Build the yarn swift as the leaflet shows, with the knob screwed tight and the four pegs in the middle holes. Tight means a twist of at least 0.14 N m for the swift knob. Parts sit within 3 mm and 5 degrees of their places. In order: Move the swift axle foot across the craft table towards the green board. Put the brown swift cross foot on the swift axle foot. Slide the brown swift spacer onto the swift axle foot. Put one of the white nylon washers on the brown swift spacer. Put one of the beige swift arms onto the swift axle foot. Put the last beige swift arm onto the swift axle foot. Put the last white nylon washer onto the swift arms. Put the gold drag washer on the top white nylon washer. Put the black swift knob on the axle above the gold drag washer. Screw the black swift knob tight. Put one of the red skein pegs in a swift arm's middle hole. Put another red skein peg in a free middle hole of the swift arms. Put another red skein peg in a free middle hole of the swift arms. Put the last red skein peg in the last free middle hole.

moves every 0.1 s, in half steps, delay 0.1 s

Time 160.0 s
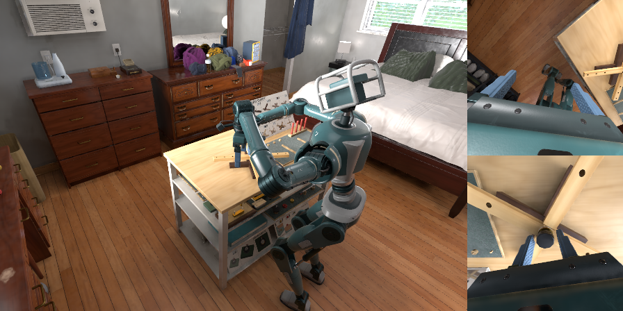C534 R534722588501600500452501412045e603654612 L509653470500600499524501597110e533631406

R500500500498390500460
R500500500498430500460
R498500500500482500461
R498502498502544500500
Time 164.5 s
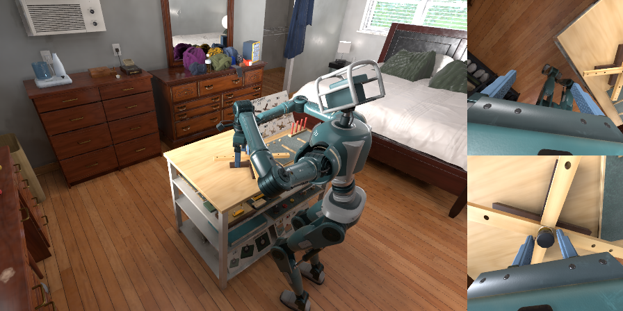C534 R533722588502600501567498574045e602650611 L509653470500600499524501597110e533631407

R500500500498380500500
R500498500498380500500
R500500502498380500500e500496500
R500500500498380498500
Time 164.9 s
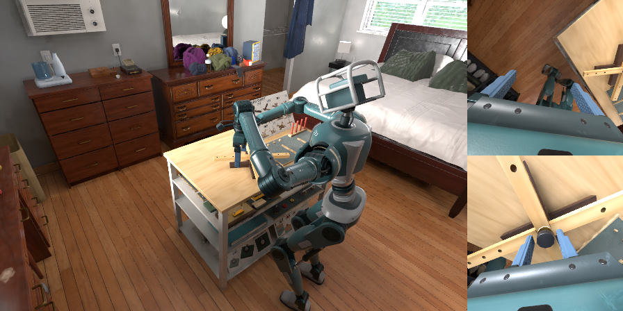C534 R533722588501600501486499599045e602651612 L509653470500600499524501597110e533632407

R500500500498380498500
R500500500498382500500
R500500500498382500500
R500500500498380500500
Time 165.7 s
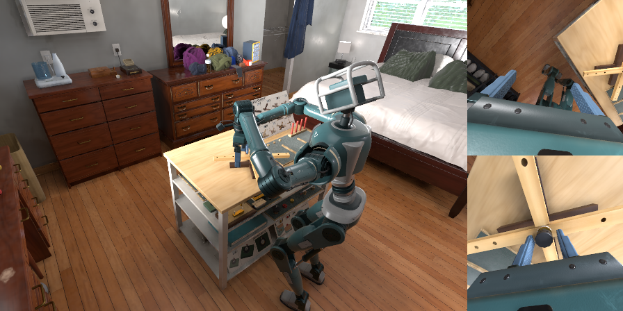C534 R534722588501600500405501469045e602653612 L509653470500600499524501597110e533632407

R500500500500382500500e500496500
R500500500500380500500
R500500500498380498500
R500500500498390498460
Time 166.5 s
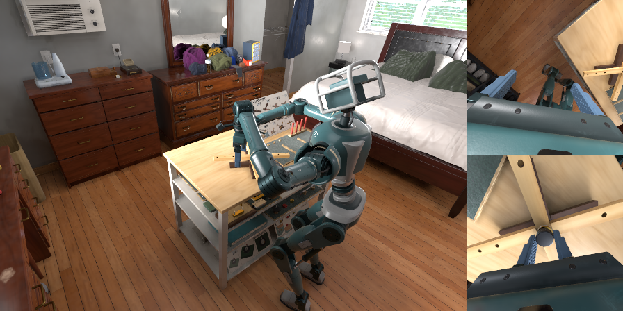C534 R534722588501600500497500400033e602654612 L509653470500600499524501597110e533631407

R500500500502614500500
R500500500502620500500
R500500500502620502500e500494502
R500500500502620502500
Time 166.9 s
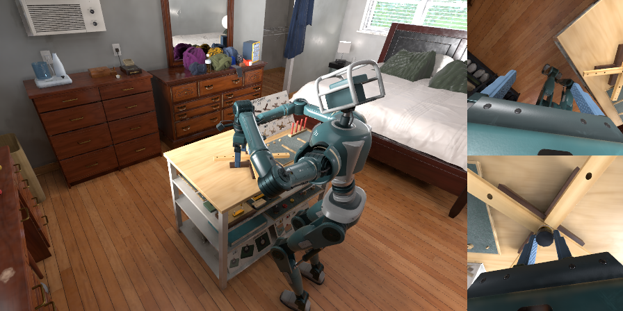C534 R534722588501600500425501433033e602653612 L509653470500600499524501597110e533631407

R500500498502620502500
R500500498502620500500
R498500498502620500500e498492496
R498502500502620502500
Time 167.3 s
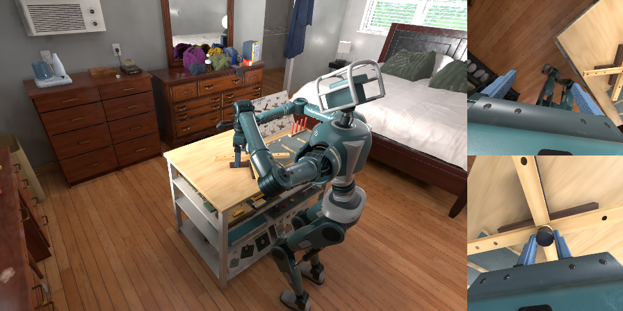C534 R534722588501600501401501514033e602652612 L509653470500600499524501597110e533631407

R498502500502618502500
R498502500502618502500
R496502500502620502500
R496502500504622502500
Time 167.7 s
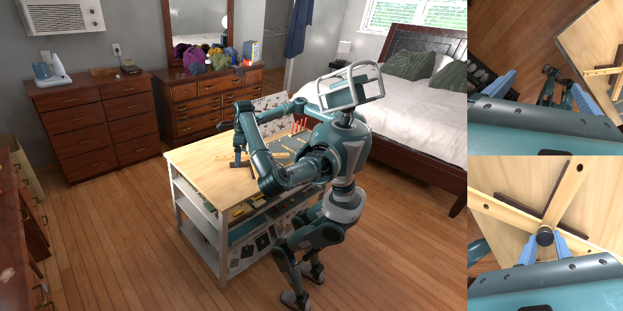C534 R534722588502600501446501584033e602652612 L509653470500600499524501597110e533631407

R498502500504620502500e498492498
R498502500504620502500
R498504500504620502500
R498504502504620502500
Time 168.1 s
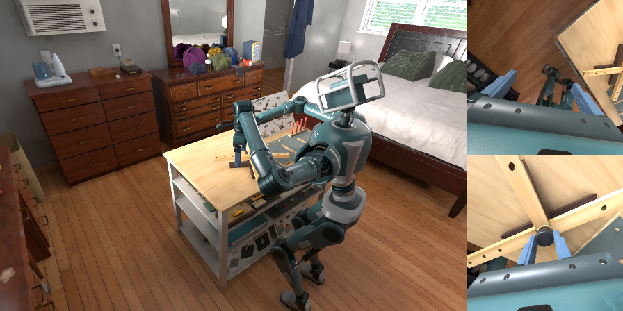C534 R533722588502600501530499595033e602650612 L509653470500600499524501597110e533631407

R498504502502620502500e498490498
R498504502502620500500
R498502504504620500500
R498502504504620500500
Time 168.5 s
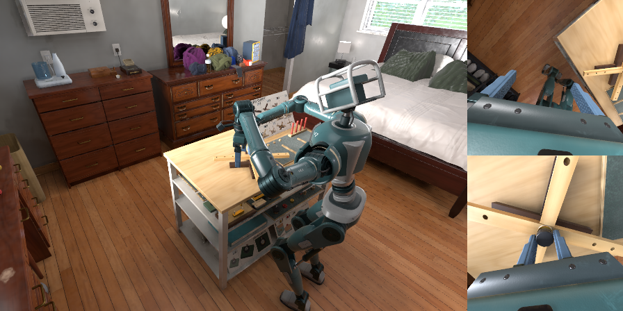C534 R533722588502600500592498538033e602649611 L509653470500600499524501597110e533631407

R500502504502620500500
R500502504502620500500
R500502504504620500500
R500502504502612498500
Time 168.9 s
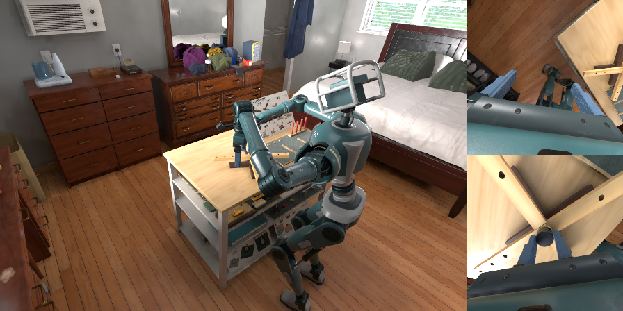C534 R533722588501600500589499454033e601647611 L509653470500600499524501597110e533631407

R500502504502572498500
hold
hold
hold
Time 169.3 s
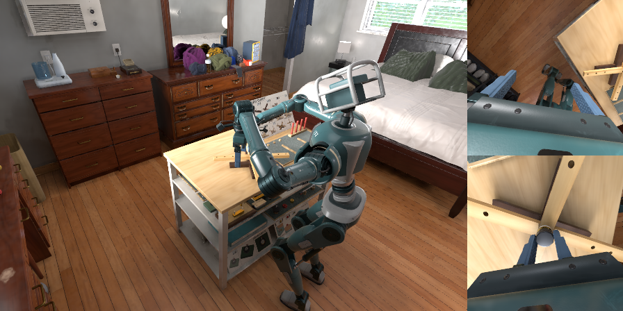C534 R533722589501600500562499422033e601647611 L509653470500600499524501597110e533631407

R502502504500500500514
R502502504500490500512
R500500502500450498500
R500500500500408498500
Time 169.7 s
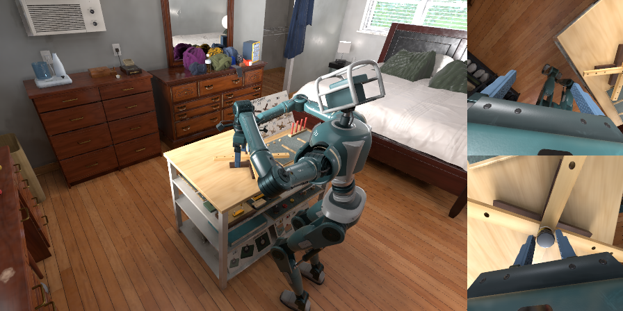C534 R534722589501600500567499426045e601647611 L509653470500600499524501597110e533631407

R500500498498388498500e500504500
R500500500498382500500
R498500500498380500500
R500500500498380500500
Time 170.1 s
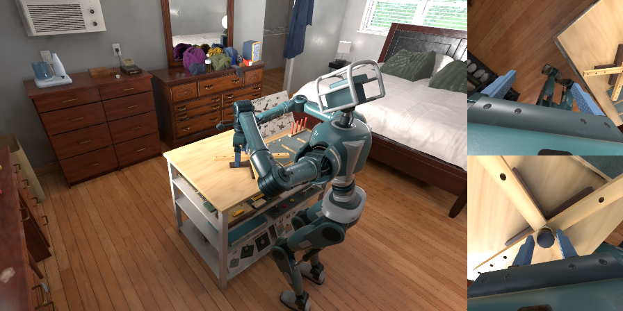C534 R533722589502600500600498497045e602649611 L509653470500600499524501597110e533631407

R500500500498380498500
R500500500500380500500
R500500500498380500500
R502500500498382500500
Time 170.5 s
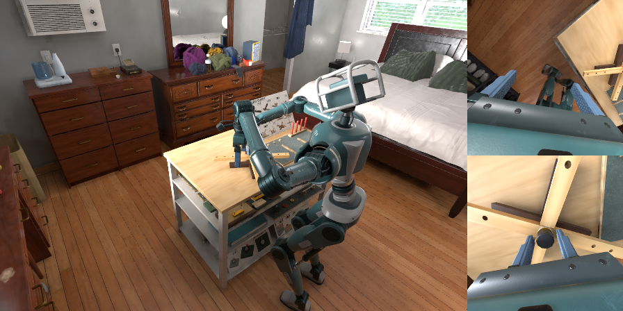C534 R533722588502600501566498575045e602650612 L509653470500600499524501597110e533631407

R502500500498380500500
R502500500500380498500e502496500
R500500500500380498500
R500500500498380500500
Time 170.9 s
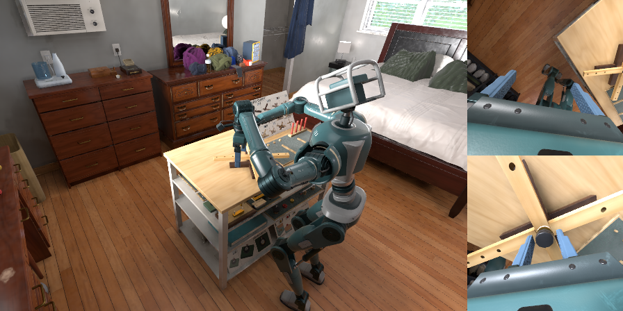C534 R533722588502600502486499599045e602651612 L509653470500600499524501597110e533631407

R500500500498380500500
R502500502498382498500
R500500500498382498500
R498500500498380498500
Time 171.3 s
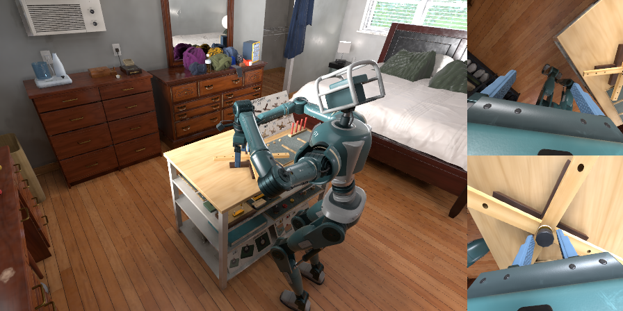C534 R534722588501600501415500553045e602652612 L509653470500600499524501597110e533631407

R500500500498380500500
R500500500498380500500
R500500500498382500500
R500500500498380498500e498498500
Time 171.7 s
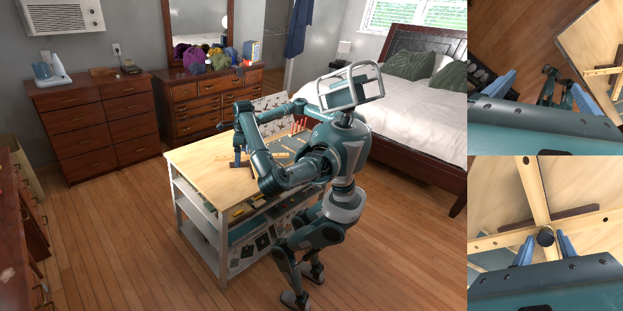C534 R534722588501600500402501480045e603653612 L509653470500600499524501597110e533631407

R500500500500380498500
R500500500500380500500
R500500500498380500500
R500500502498388498460
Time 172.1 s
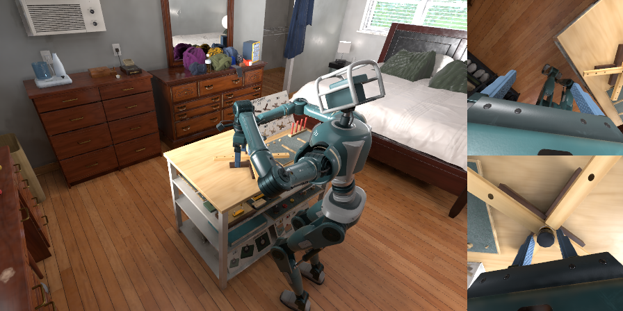C534 R534722589501600500462501407045e603653612 L509653470500600499524501597110e533631407

R500500502500430498460
R500500500500482500460
R502500502500544500465
R502500500502592500500
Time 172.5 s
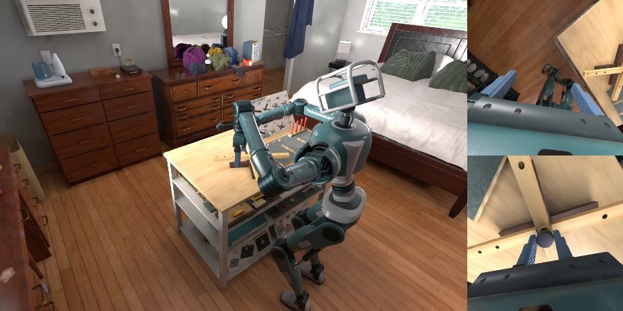C534 R534722589501600500498500400033e603654612 L509653470500600499524501597110e533631407

R500502500502616500500
R500502500502620502500e498492500
R500502502502620502500
R500502502502620500500
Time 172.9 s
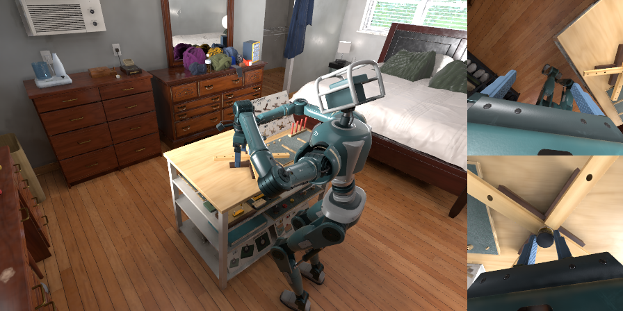C534 R534722588501600500426500433033e603653612 L509653470500600499524501597110e533631407

R500502502502620500500
R500502502502620500500
R500502502504620500500
R502502502504620500500
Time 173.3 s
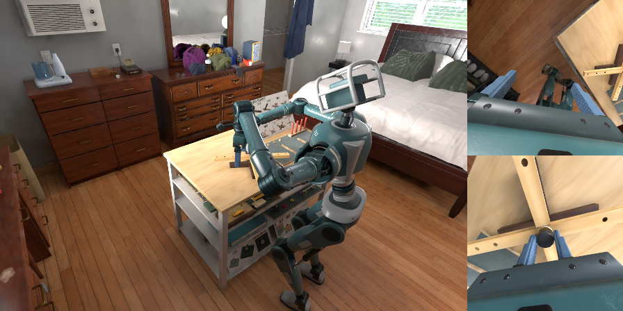C534 R534722588501600500401501514033e603653612 L509653470500600499524501597110e533631407

R502504502502620500500e500490498
R502504500502620500500
R500504502502620500500
R500502502502620500500
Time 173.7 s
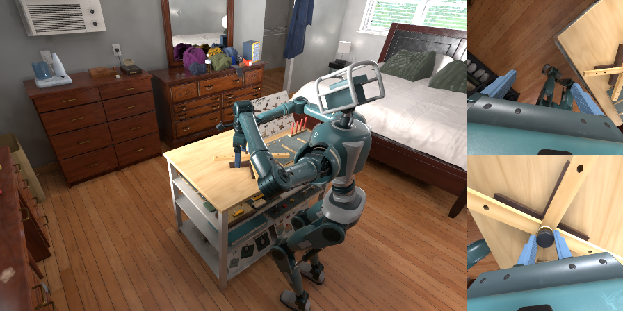C534 R533722588501600501447500585033e602651612 L509653470500600499524501597110e533632407

R502502502504620500500
R502502502504620500500
R502502502504620500500
R502502502504620500500
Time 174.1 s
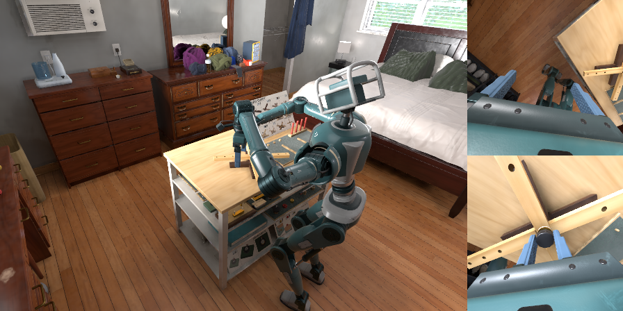C534 R533722588501600500530499595033e602651612 L509653470500600499524501597110e533632407

R500502502504620500500
R500502502504620500500
R500502502504620500500
R500502500502620498500e496484494
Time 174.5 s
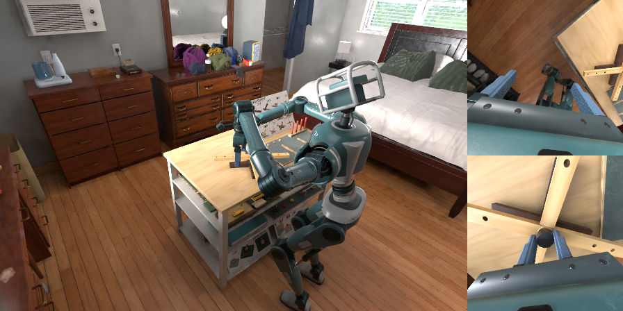C534 R533723589501600500593499538033e602650612 L509653470500600499524501597110e533632407

R500502500502618498500
R500502500502620500500
R500502500502620500500
R500502500502612500500
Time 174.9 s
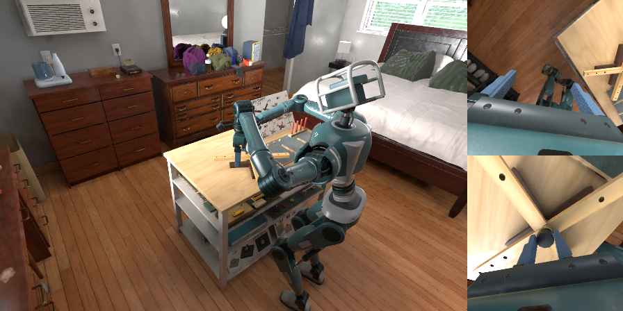C534 R534723589501600500589499454033e602647611 L509653470500600499524501597110e533631407

R500502500502570500500
R500502500500528500500
hold
hold
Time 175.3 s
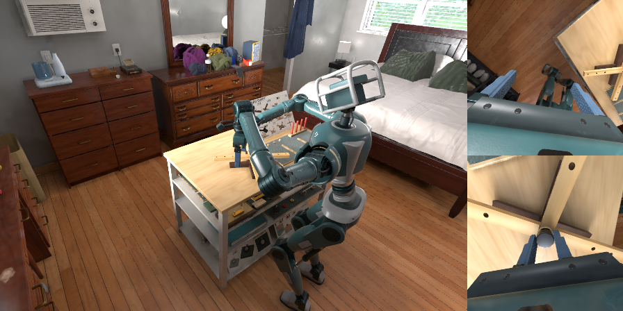C534 R534723589502600500561499421033e601647611 L509653470500600499524501597110e533631407

R500502500500498500515
R500502500500488500512
R500500498500452500500
R500498498500412500500
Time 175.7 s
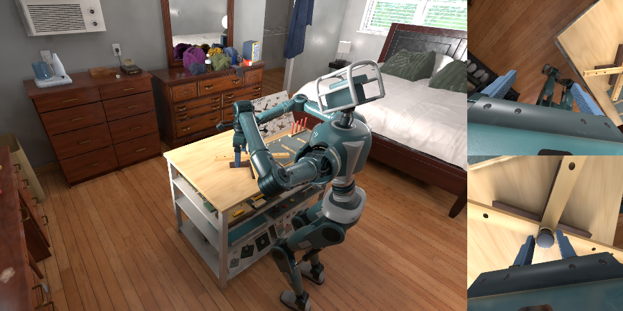C534 R534723589502600500567499425045e601647611 L509653470500600499524501597110e533631407

R500500500498390500500
R500502500498386498500
R498500500498386498500
R498498498498384500500
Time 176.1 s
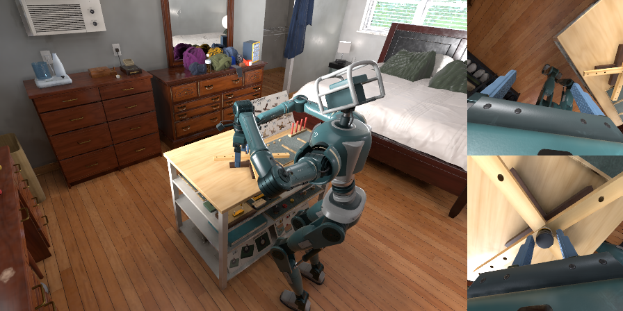C534 R533723589502600500600498494045e602649611 L509653470500600499524501597110e533631407

R500500500498384500500
R500500500500384500500
R498500500500384500500
R500498500498386500500
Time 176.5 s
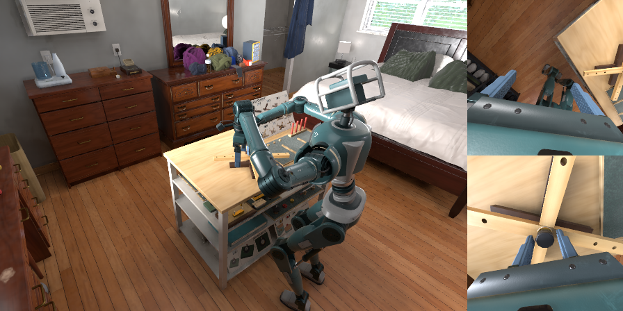C534 R533723589502600501571498570045e602651612 L509653470500600499524501597110e533631407

R500500500498386498500
R500500500498384498500e502496500
R500502500498384500500
R498500500498386500500
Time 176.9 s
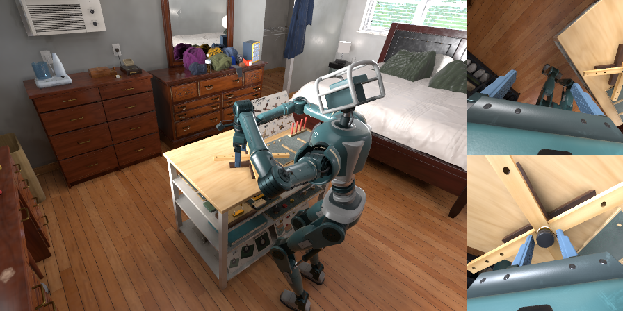C534 R533723588502600501495499600045e602651612 L509653470500600499524501597110e533631407

R498502500498386498500
R500502500498384498500
R500502500498384500500
R500500500498392500460
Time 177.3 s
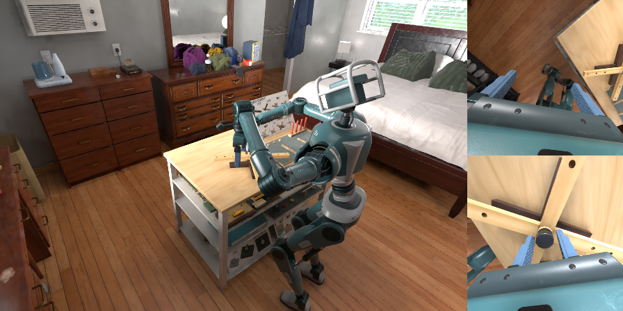C534 R533723588501600501423501563045e602652612 L509653470500600499524501597110e533631407

R500498500500432500460
R500500498500484500460
R500500500500544500500
R500500498500588500500
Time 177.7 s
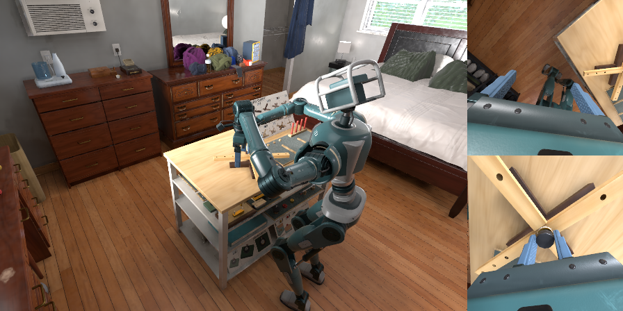C534 R534723588501600501406501533033e602653612 L509653470500600499524501597110e533631407

R500500500502610502500
R500500500502616502500e498492498
R500500500502616500500
R500500500502616500500
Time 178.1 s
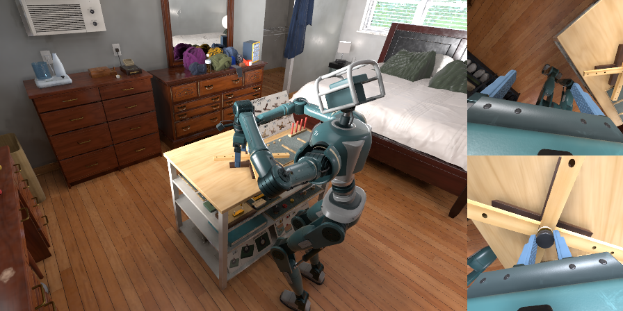C534 R533723588501600501457500590033e602652612 L509653470500600499524501597110e533632407

R500500500504616500500
R500500500504616500500
R500500500504616500500
R502502502504616502500
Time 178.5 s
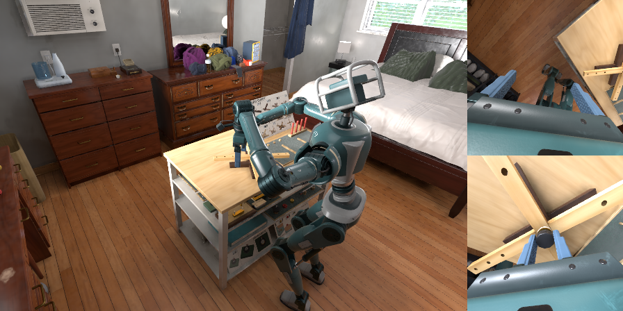C534 R533723588502600500539499592033e602651612 L509653470500600499524501597110e533631407

R502502500504616500500e500486498
R502502500504612500500
R500504500504594498500
R500506500502572498500
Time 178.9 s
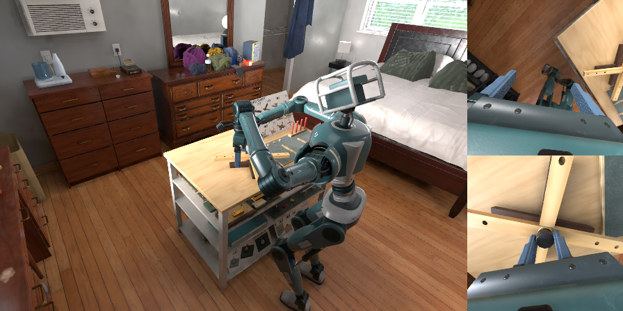C534 R533723589501600500594499535033e602649612 L509653470500600499524501597110e533632407

R502506500502552498500
R502506500502536498500
R502506500500520498500
hold
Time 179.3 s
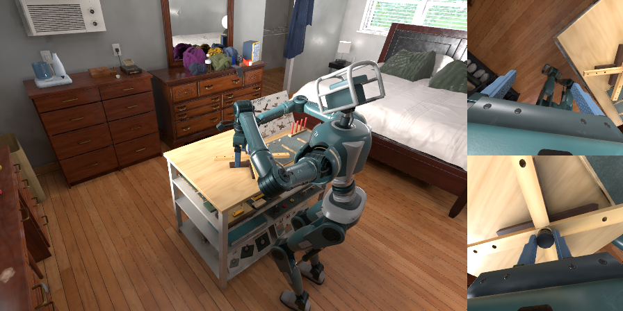C534 R533723589502600501600498502033e602649611 L509653470500600499524501597110e533632407

hold
R502508500500510500500
R500510500500516500500
R500510502500512498500
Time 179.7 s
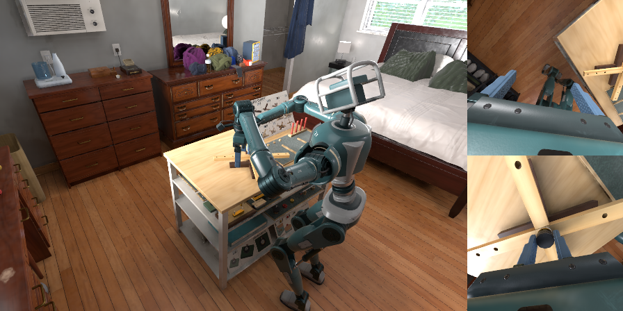C534 R533723589501600501600499497033e602649612 L509653470500600499524501597110e533632407

R500510502500506498500
hold
hold
R500510502500518498500
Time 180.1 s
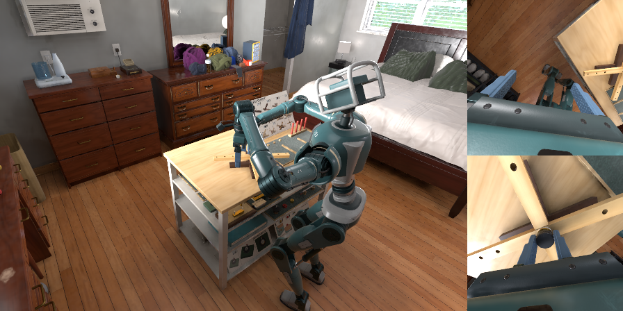C534 R533723589502600500600498494032e602649611 L509653470500600499524501597110e533632407

R500510500500530500500
R500510500500524500500
hold
R500510502500504498500
